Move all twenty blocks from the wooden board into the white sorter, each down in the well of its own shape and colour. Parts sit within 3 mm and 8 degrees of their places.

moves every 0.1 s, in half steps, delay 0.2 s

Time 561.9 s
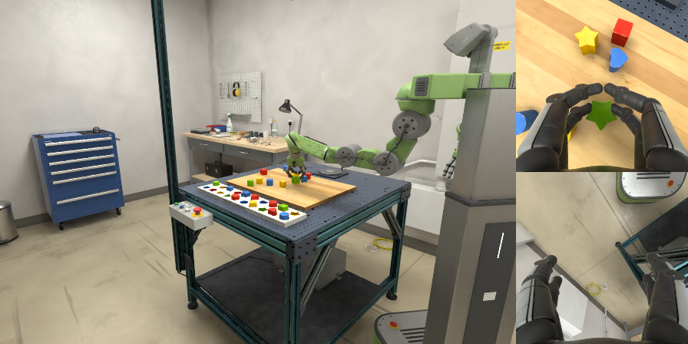C515 R775613638500600500401500488126t518426647i518574647m482574647r482426647e753574568 L553613650514587548596500472001t518510643i518493641m482479646r482520646e602570569

L441480397500446500500
L434492384500438500500
L429498377500436500500
L428500375498434499500
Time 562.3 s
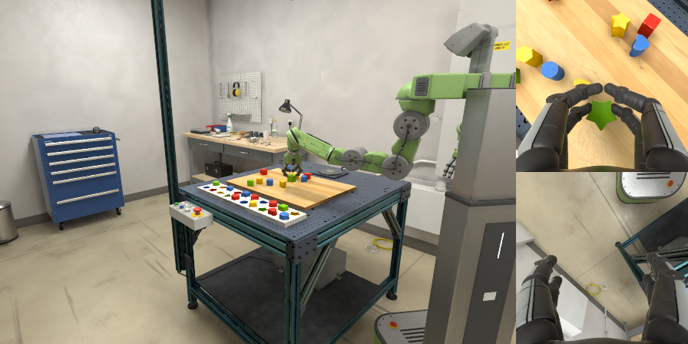C515 R775613637500600500401500488126t518426647i518574647m482574647r482426647e753574568 L542607632497586550600500505001t518510643i518493641m482479646r482520646e605571559

L428500375498432499500
L428500375500434500500
L428498375499434502500
L430500373499432502500
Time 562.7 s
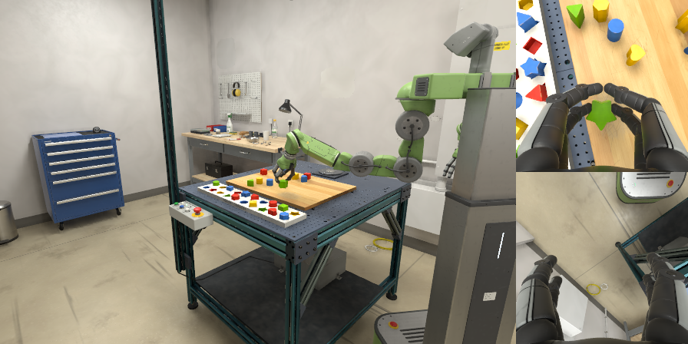C515 R775613637500600500401500488126t518426647i518574647m482574647r482426647e753574568 L526608606475586544586499551001t518510643i518493641m482479646r482520646e609575548

L431504371499432502500
L431508374499434502500
L437516386499440502500
L448524405499450502500
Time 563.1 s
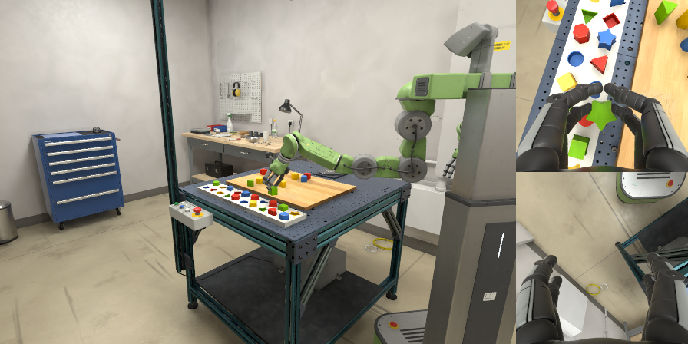C515 R775613637500600500401500488126t518426647i518574647m482574647r482426647e753574568 L509609575456586524547499588001t518510643i518493641m482479646r482520646e608575540

L465528432499464502500
L478528457499476502500
L490522480
L498514493
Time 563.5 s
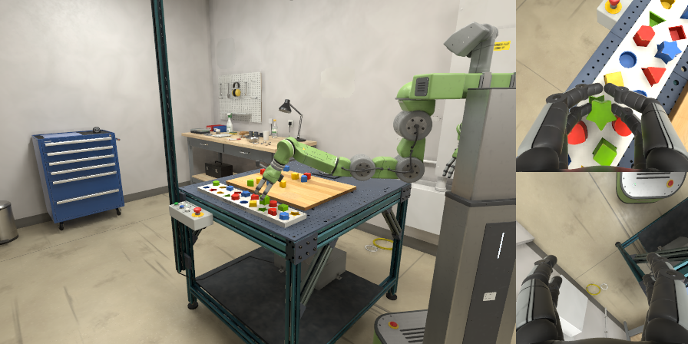C515 R775613637500600500401500488126t518426647i518574647m482574647r482426647e753574568 L501614561451587512523499597001t518510643i518493641m482479646r482520646e605576538

hold
hold
hold
hold
